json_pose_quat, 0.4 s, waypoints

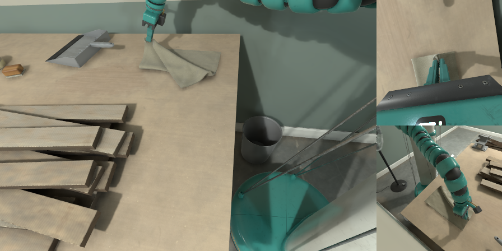R 781 179 907, 28 27 -92, 69 -72 0, 5. Camera 15 465 1318, 55 -29 -79, -56 -82 -9
{"arm": {"position": [0.781, 0.179, 0.907], "rotation": [0.075, -0.909, -0.365, -0.187], "gripper": 0.005}}

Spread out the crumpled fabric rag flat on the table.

{"arm": {"position": [0.788, 0.171, 0.897], "rotation": [0.076, -0.908, -0.365, -0.189], "gripper": 0.004}}
